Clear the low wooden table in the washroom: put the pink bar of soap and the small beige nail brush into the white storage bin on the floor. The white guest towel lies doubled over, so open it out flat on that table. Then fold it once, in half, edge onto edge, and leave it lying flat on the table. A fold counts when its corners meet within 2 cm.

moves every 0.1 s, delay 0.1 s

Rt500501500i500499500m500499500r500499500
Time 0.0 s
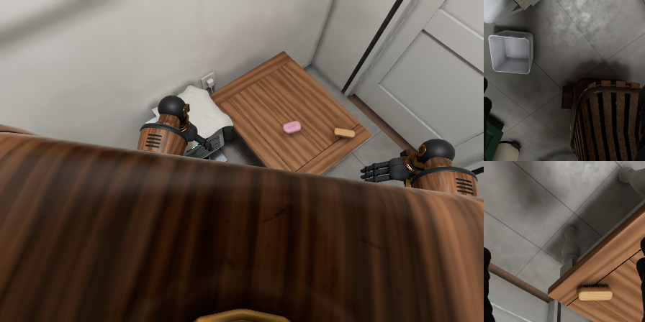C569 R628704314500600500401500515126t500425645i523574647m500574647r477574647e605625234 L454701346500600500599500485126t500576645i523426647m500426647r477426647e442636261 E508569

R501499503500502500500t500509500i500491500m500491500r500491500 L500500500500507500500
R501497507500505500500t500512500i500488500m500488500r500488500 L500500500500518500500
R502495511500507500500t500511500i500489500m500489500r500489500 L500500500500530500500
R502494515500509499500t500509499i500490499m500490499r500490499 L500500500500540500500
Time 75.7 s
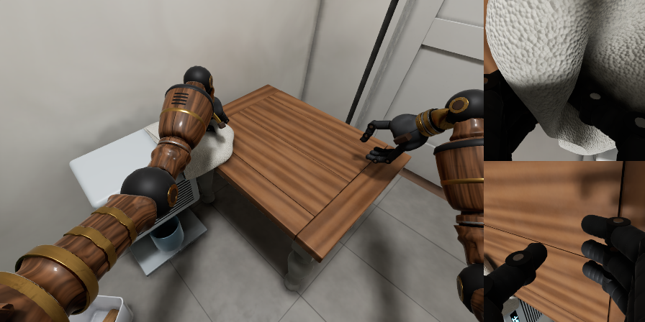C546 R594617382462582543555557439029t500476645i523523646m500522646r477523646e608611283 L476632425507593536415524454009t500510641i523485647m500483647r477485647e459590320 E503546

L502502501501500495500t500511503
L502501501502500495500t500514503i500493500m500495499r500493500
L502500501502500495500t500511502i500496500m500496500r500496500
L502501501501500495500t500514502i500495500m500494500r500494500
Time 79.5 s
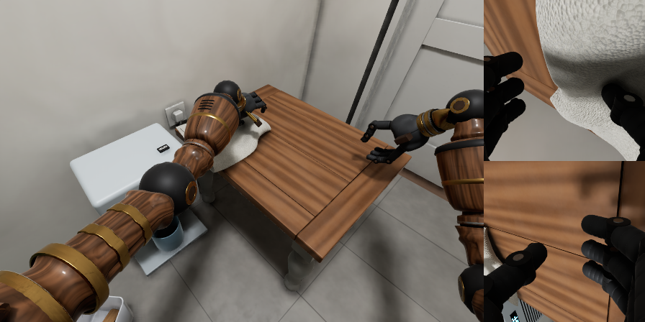C546 R595617382462582543555557439029t500476645i523523646m500522646r477523646e609611283 L510629439530571564428561467067t500542645i523457647m500457646r477457647e469586319 E503546

L505502501502500499500t500501500
R499500500 L500502500
Lt500503500
L500501500
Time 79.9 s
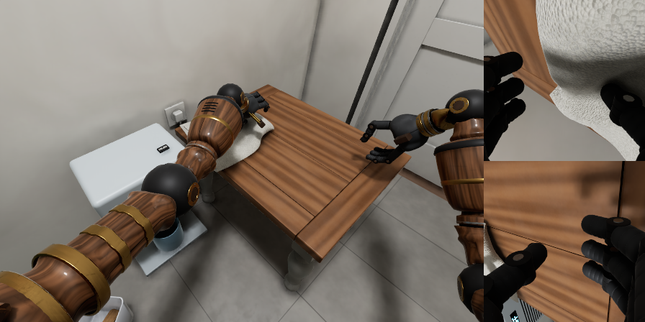C546 R594617382462582543555557439029t500476645i523523646m500522646r477523646e608611283 L511629440530568566428562469066t500541645i523457647m500457646r477457647e470587319 E503546

Lt500504501
Lt500505501
R500497500 L500499500
R500491500e500491501 L500494500t500505500e499492500
R500483500e500483500 L500485500t500505500e499483500
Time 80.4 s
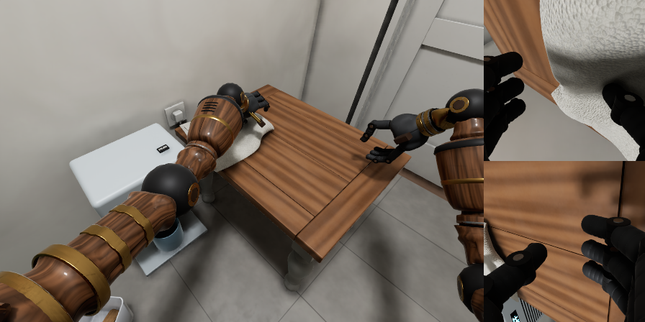C546 R594616382462582543555557439029t500476645i523523646m500522646r477523646e608611283 L512628440531568567429563469068t500543645i523457647m500457646r477457647e470587319 E503546

R500477500e500478501 L500476500e500479500
R500475500e500478502 L500473500t500501500e500481500
R500478500e500479502 L500478500t500498500e500482500
R500480499e500480500 L500480500e500482500
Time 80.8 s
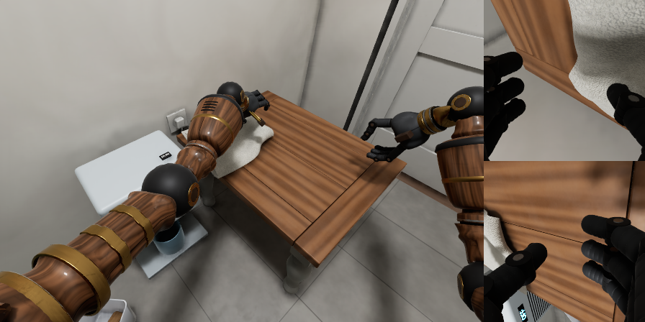C546 R594615382462582543555558439029t500476645i523523646m500522646r477523646e608612284 L512627440531568567429563469072t500547645i523457647m500457646r477457647e470588319 E503546

R500482498e501481499 L500481499e500482499
R500480499e500480500 L500479499e500481500
R500481501e499480501 L500482500e499480500
R499486502e498482500 L498486501e499480501
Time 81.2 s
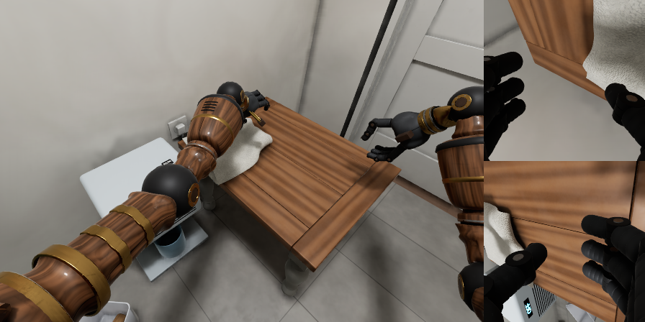C546 R594615382462582543555558439029t500476645i523523646m500522646r477523646e609612284 L512627440531568567429563469070t500545645i523457647m500457646r477457647e470588319 E503546

R499493501e498489499 Le498486501
L499498500
hold
hold
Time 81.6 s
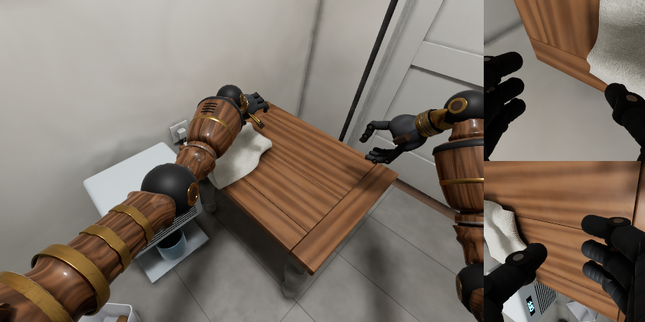C546 R594617383462582543555557439029t500476645i523523646m500522646r477523646e608611283 L511630440531568567429563469070t500545645i523457647m500457646r477457647e470587319 E503546

R501498498 L502498499
R500499499t500503500i500497500m500498500r500497500 L501498499t500497500i500503500m500504500r500503500
R493504505499501501500t500505499i500498500r500498500 L493500498499500500500t500489500i500512500m500512500r500512500
R484510512499502502500t500502500 L483501497497499501500t500489500m500512500
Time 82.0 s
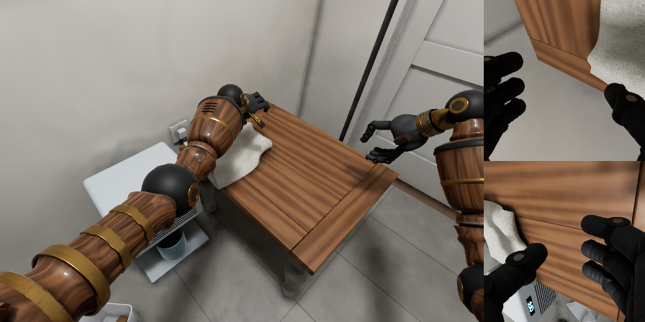C546 R594617383462582543555557439028t500477645i523522646m500522646r477522646e608612283 L511629440531568566429563469067t500544645i523458647m500459646r477459647e470587319 E503546

R476515518499503502500t500506498i500497499m500496499r500497499 L475501496495498503500t500488500i500512500m500512500r500512500
R470518522499504503500t500500501i500499500m500499500r500499500 L471499494494498503500t500488499i500512500m500511500r500512500
R465520524499503503500t500504499i500498500m500498500r500498500 L467500492494498503500t500489499i500505500m500505500r500505500
R462520523499503502500t500498501i500500501m500501501r500500501 L466501491493498504500t500494500i500505500m500505500r500506500
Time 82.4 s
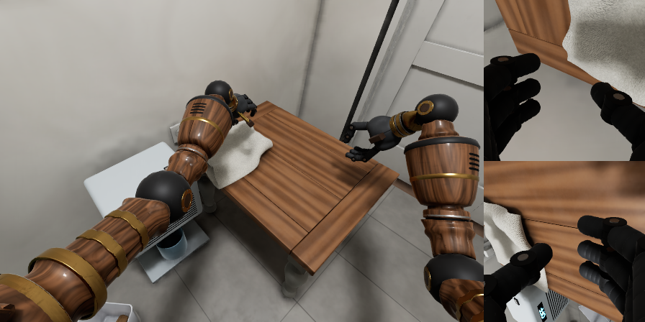C546 R583624391460581543549559436022t500480644i523520646m500519646r477520646e598614289 L500630438526574562427557462040t500531645i523473647m500473646r477473647e466591318 E503546

R459519520498503501500 L465500490493498504500t500499500i500501500m500500501r500501500
R458518518498502501500m500501500 L464499488492498504500t500495499i500504499m500504500r500505499
R456516517498501501500 L463499486492497504500t500498500i500502500m500502500r500501500
R454514514498501501500 L464498484492497504500t500494498i500503499m500503499r500503499
